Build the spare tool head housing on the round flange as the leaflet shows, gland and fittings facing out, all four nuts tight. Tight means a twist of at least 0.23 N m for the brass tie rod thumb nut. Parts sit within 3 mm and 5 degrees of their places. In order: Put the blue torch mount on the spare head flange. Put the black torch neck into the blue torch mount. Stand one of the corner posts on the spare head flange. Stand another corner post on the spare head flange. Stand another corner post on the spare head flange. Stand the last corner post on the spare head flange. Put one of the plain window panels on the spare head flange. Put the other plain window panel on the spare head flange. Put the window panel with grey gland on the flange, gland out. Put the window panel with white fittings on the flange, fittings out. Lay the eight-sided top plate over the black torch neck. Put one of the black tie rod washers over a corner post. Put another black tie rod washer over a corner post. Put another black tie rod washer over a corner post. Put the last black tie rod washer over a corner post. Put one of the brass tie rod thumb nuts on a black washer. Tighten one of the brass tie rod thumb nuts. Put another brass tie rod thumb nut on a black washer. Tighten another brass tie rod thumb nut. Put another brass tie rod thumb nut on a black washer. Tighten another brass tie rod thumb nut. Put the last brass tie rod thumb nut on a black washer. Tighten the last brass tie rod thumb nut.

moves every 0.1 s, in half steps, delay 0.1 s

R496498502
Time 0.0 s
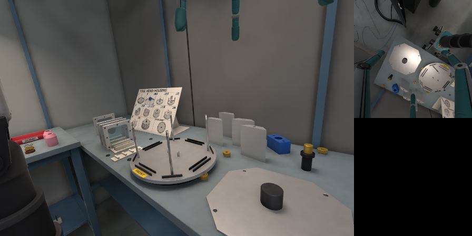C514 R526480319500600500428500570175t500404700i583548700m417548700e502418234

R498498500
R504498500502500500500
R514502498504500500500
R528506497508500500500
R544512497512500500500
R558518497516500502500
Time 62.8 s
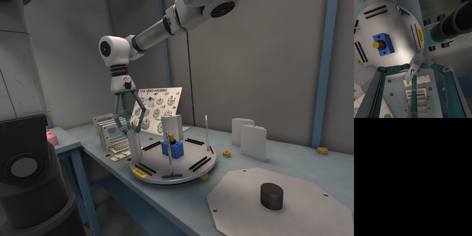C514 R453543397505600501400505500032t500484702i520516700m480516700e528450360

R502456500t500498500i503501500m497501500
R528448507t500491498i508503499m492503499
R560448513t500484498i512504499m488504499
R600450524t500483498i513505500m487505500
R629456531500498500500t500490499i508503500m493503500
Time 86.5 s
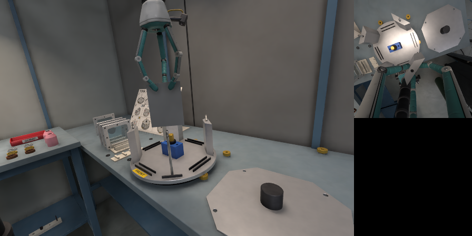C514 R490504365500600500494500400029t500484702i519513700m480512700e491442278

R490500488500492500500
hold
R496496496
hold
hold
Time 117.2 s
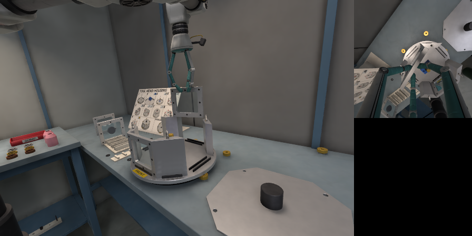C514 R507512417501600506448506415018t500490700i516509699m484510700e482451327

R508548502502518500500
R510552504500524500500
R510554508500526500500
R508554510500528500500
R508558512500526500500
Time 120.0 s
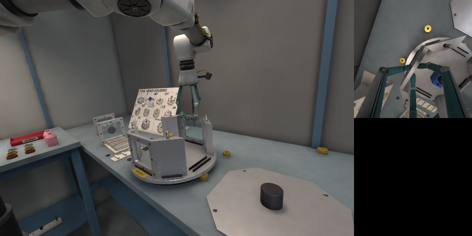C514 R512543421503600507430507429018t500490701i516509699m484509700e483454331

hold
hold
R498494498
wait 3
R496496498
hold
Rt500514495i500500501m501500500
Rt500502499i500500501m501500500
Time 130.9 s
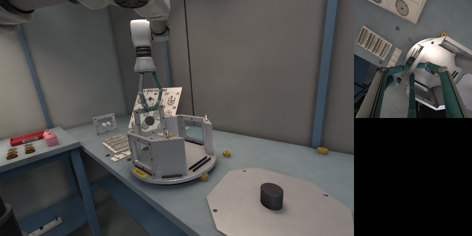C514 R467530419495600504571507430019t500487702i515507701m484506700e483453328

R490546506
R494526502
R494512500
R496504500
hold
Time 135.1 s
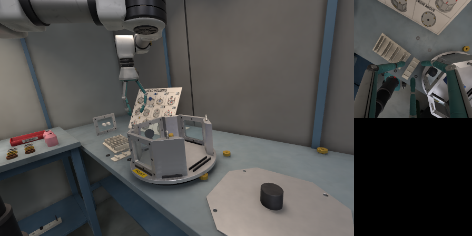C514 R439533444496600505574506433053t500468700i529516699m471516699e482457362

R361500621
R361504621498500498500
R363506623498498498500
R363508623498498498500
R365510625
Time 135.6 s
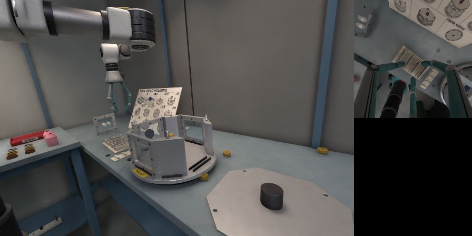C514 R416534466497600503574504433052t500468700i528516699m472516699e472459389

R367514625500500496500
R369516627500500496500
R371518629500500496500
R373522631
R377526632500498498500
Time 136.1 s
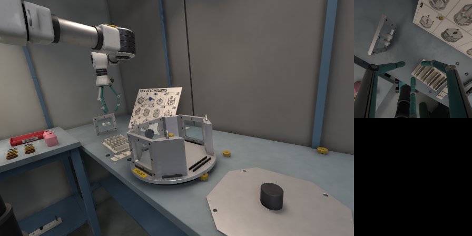C514 R391537491499600500574501433052t500468700i528516699m472516699e449462418

R387528628500498498500
R399528622
R422524596502500498500
R447518567
R471512537
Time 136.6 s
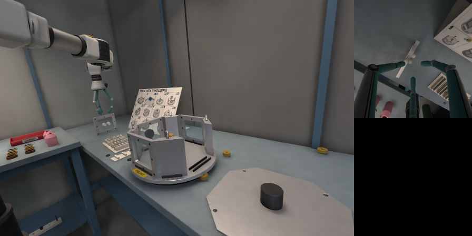C514 R371542515500600499575499434052t500468700i528516699m472516699e416463436

R486506520
R494502510
hold
hold
hold
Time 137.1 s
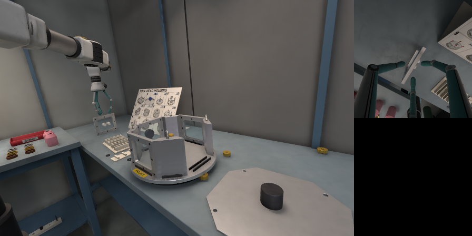C514 R369544519500600500575500434052t500468700i528516699m472516699e407464438

hold
R498512498
R496526498
R494536498
R494536500
R494526502
R494514502
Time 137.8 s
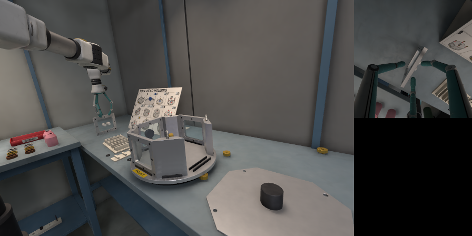C514 R368549519500600500575500433052t500468700i528516699m472516699e405467438

hold
R494502500
hold
hold
R498498498
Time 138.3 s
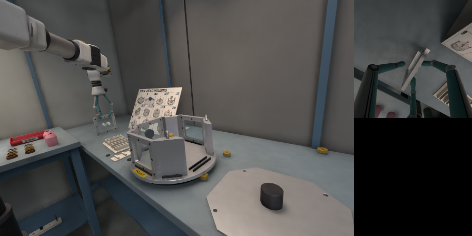C514 R368551520500600500575500434052t500468700i528516699m472517699e403467438

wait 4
R500496496
hold
hold
R498498498
hold
hold
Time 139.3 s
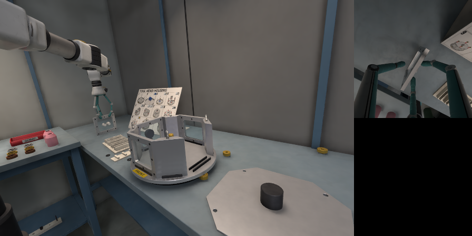C514 R368551519500600500575500433052t500468700i528516699m472516699e404467438

hold
Rt500512501i487492500m512492500
Rt500514500
Rt500515499i490494500
Rt500516498
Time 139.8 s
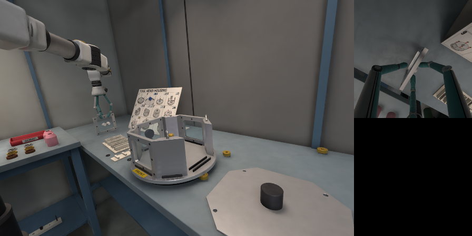C514 R368551519500600500575500434030t500478700i518510700m482510699e404467438

Rt500516497
Rt500516497
Rt500518495i499497499m501496500
Rt500519494i499493499m502492500
Rt500519493i499487498m502487499
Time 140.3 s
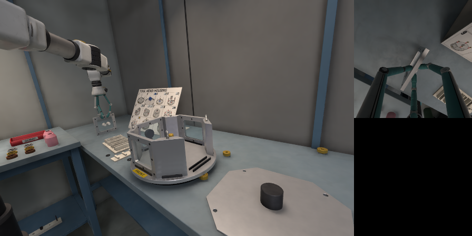C514 R368551519500600500575500434019t500494699i516514700m484514700e404467438

Ri498482497m503482498
Ri497479496m504479496
hold
hold
R498490498
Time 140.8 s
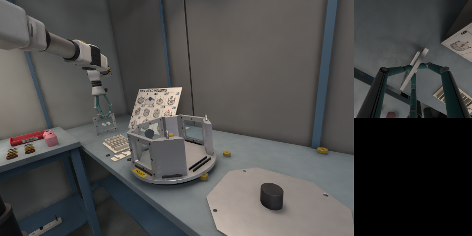C514 R368551519500600500575500433018t500492700i516511700m484511701e404467438

R500482496
R510472484
R525458469
R549446443
R574434421
R592428404500498500500
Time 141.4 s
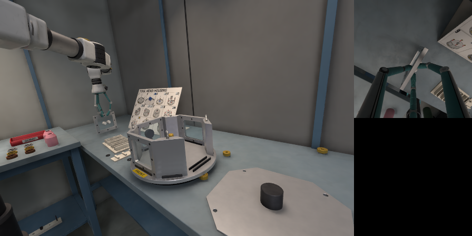C514 R373545515501600501575500433018t500491701i516510700m484510701e418464435

R602426392
R608428386498496500500
R610432384498496500500
R612436382498494500500
R612436382498494500500
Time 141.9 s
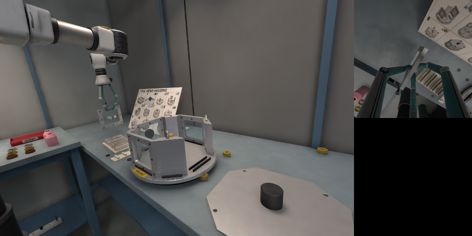C514 R391534497500600501576500435018t500491701i516510700m485510701e442460423

R612436382496494500500e614472390
R614440382496494500500e604472386
R614442382496494500500e599474376
R614444382498494500500e591478370
R614446382498494500500e581482366
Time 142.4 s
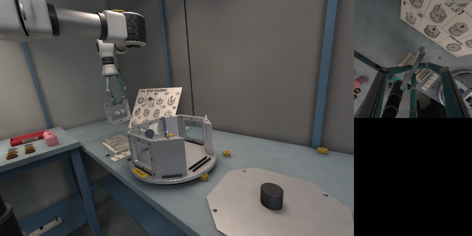C514 R416522472500600501579500438018t500491701i516510700m485510701e469454396

R614448382498494500500e573484359
R616450382498494500500e563486355
R616452382498494498500e555488349
R616454380498494498500e545488349
R616458380498494498500
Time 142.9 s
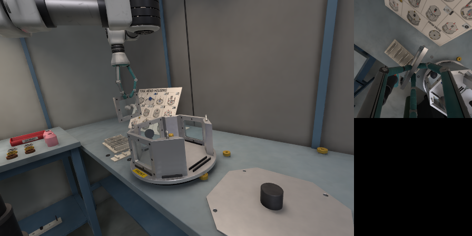C514 R436514452500600501581501441018t500491701i516510700m485510701e479451374

R616460380
R616462380498494500500
R616466380
R618468380498494500500
R619474378500494500500
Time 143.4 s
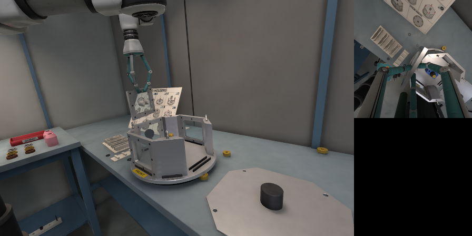C514 R460507429500600500583500444018t500491701i516510700m485510701e484450344

R619476378500494498500
R619482378500494498500
R621488378498494498500
R621496378e470508393
R618504380498496500500e468510405
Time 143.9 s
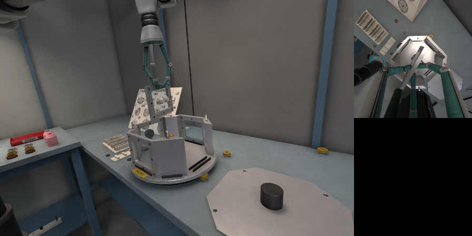C514 R483504405500600501585500448018t500491701i516510700m485510701e480451318

R610514386e468510415
R600520396e469508427
R576520420
R553516443
R529508469
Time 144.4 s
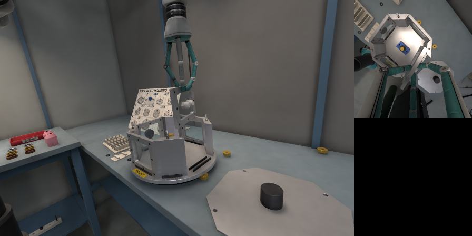C514 R506508383499600500586501449018t500491701i516510700m485510701e474452301

R512502482
R504498492500500498500
hold
hold
hold
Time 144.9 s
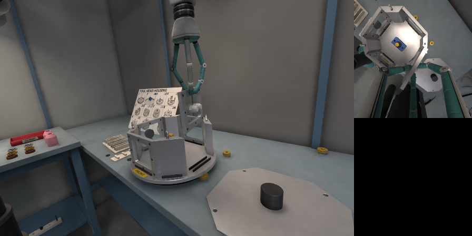C514 R509510380500600500586500449018t500491701i516509700m485510701e473452299

hold
hold
hold
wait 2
R494492500
hold
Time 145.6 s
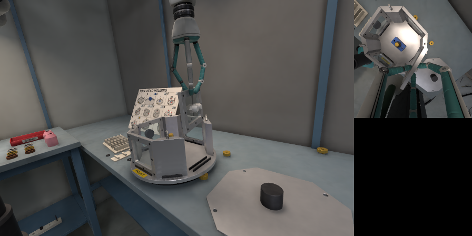C514 R509510380500600500586500449018t500491701i516509700m485510701e473452299

hold
hold
hold
R498500496500502504500
R498508494500504510500
R496520492
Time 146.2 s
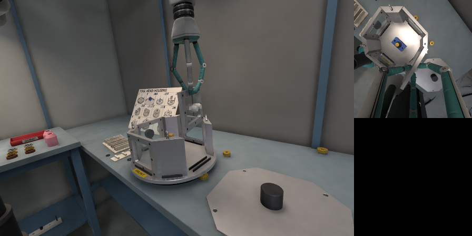C514 R509510380498600500586501448018t500491701i516509700m485510701e473452299

R496530490500506506500
R496540486500512502500
R498548482500520500500
R502552482500524500500
R506554484500526500500e496506492
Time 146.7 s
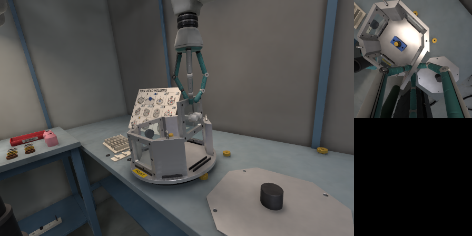C514 R509518378496600500582504442018t500491701i516509700m485510701e472452298

R508554486500528500500e496508492
R510556486500528500500e498510496
R510564486
R510568486500512500500
R506562488
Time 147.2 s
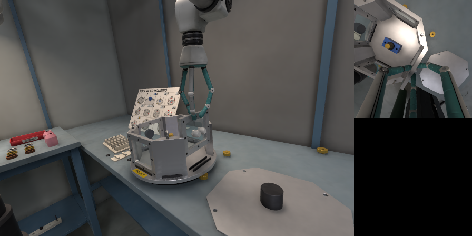C514 R511530375495600500571504430018t500491701i516509700m485510701e471453296

R504546490
R500526494
R498512496
hold
R498498500
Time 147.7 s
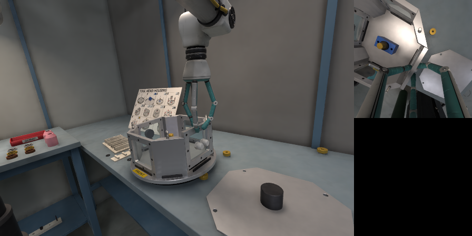C514 R512539374495600501570504429018t500491701i516509700m485510701e471453296

hold
R496496500
hold
hold
R496494498
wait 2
R498496498
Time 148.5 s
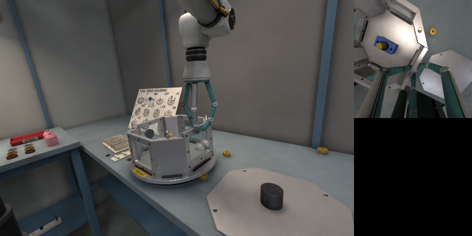C514 R513539374495600501570504429018t500491701i516509700m485510701e471453296

R498500496502500500500
R498504496
R496506496
R496508498
R496508500
R496508500
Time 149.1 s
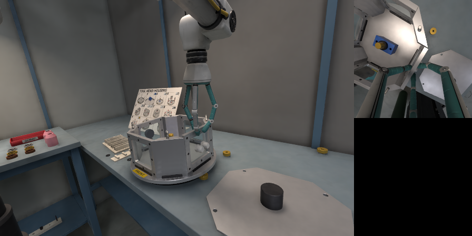C514 R513541373495600501570504429018t500491701i516509700m485510701e471453296

R496508500
R498506500
hold
R498494498
hold
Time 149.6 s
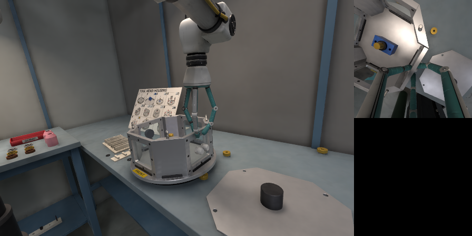C514 R512543374495600501570504429018t500491701i516509700m485510700e471453296

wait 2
R496494500
hold
R496496500t500511496i500500499m500499499
Rt500500499i500500501m501500500
R498492500t500499500i501500500m499500500
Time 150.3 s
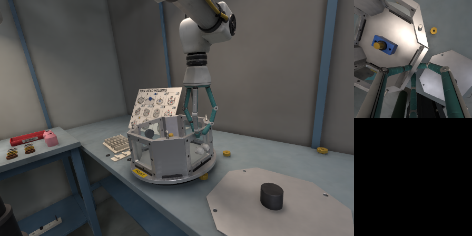C514 R512543374495600501570504429020t500491700i516512700m485512700e471453296

R498486500t500497500i502498500m498499500
R498476498t500498500i502500499m497500500
R496462498t500498500i503501500m497500500
R508456486t500489499i507503499m494502499
R531456465t500485499i510506500m490505499
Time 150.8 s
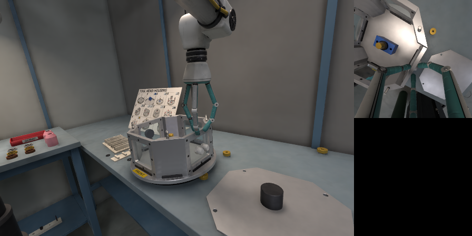C514 R513539373495600502570504429026t500486701i519512700m481512701e471453296

R559470435500498498500t500483499i513507500m487507499e492502486
R584492408500496498500t500485500i514508500m486508500e490504484
R600518390500494496500t500488500i512507500m489506500e490508484
R606544382498492496500i506503500m495503500e496510494
R604566384498492494500i501500500m500499500e504514504
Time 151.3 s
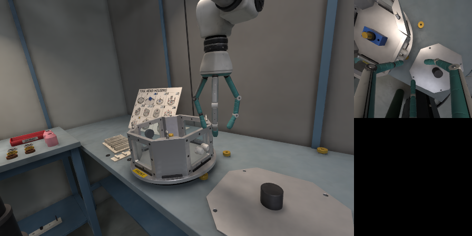C514 R528538357496600501572504431073t500460700i539523700m463522700e468453292

R600582390498492494500i497498500
R590594398498492494500i496498500m502499500
R580602412498494494500
R563592429498496494500e521536540
R543572451e515534534
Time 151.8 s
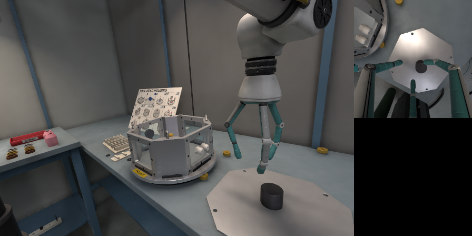C514 R546556338498600501575502434069t500459700i536520700m464521700e471456296

R525546471e513526528
R510524484e508514520
R502512494e508506518
hold
hold
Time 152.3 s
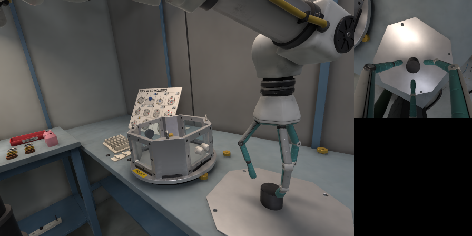C514 R550563334500600500575500434069t500459700i536520700m464521700e472459298

hold
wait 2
R496510500
R496522498
R496536500500498500500
R494542500
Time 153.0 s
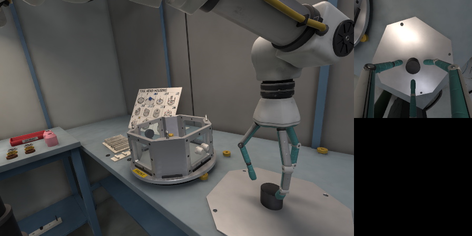C514 R550565334500600500575500434069t500459700i536520700m464521700e473460299

R494542500
R494536500
R494526500
R494516500
hold
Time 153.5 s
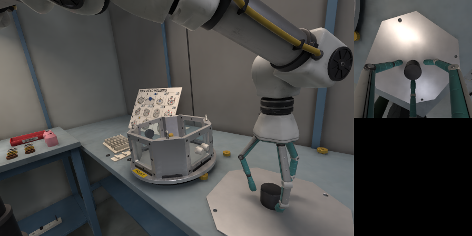C514 R550573334500600500576500435069t500459700i536520700m464521700e474461302

hold
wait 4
R492494500
R490494500
hold
hold
